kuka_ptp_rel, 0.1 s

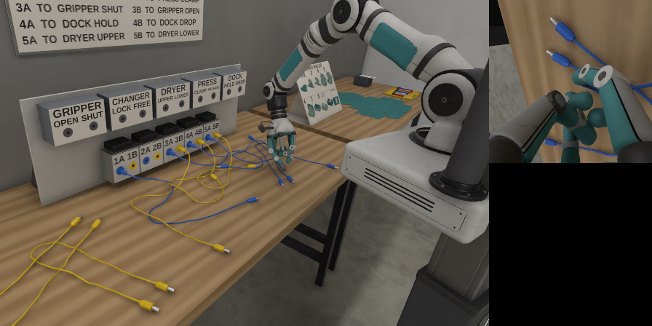R joints 2 61 79 4 69 41, 554 -2 60, -49 8 -87, 60 -69 -40, 32, tips 0 29 99, 15 -5 147, 16 22 108, -9 13 147, 14 5 119. Torso joints 784. Base. Camera -252 791 593, 71 -54 -45, -57 -82 9

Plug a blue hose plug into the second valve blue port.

PTP_REL {A1 -0.08, A2 -0.15, A3 1.10, A4 0.07, A5 -0.96, A6 -0.01}
GRIP(31.3)
